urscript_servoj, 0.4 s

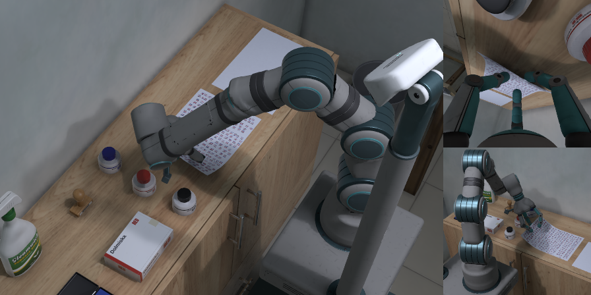R joints -24 9 28 102 -30 58 46, 496 17 862, -1 -47 -88, 100 -4 0, 38, tips 0 -28 179, 24 14 179, -26 15 179. Camera -168 1001 2431, 30 -53 -79, -85 -53 4
servoj([-0.4189, 0.1539, 0.4950, 1.7828, -0.5263, 1.0049, 0.8090])
rq_move(203)
set_thumb([0.000, -0.028, 0.179])
set_index([0.024, 0.014, 0.179])
set_middle([-0.026, 0.015, 0.179])

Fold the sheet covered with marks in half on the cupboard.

servoj([-0.4178, 0.1539, 0.4945, 1.7824, -0.5248, 1.0043, 0.8046])
rq_move(218)
set_thumb([0.000, -0.023, 0.177])
set_index([0.017, 0.010, 0.176])
set_middle([-0.019, 0.011, 0.176])
